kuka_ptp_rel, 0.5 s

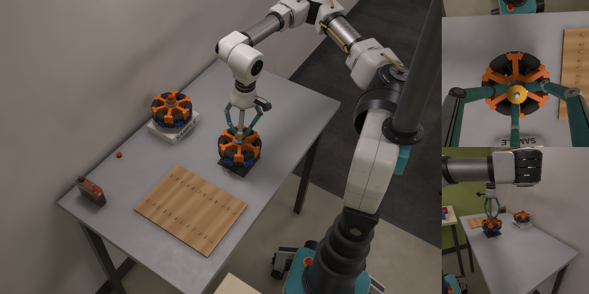R joints 103 46 -96 117 -85 86 -157, 427 -111 932, 2 2 -100, 68 73 3, 32, tips 0 -20 199, 22 13 199, -19 10 200. Torso joints 306. Base. Camera 102 744 1931, 27 -59 -76, -91 -42 0

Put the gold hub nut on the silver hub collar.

PTP_REL {A1 -0.13, A2 -0.81, A3 0.14, A4 -0.80, A5 0.37, A6 1.08, A7 -4.54}
GRIP(43.3)
SET_thumb({thumb_x 0.0, thumb_y -11.0, thumb_z 1.0})
SET_index({index_x 1.9, index_y -0.2, index_z 0.1})
SET_middle({middle_x -6.7, middle_y 3.3, middle_z 0.5})
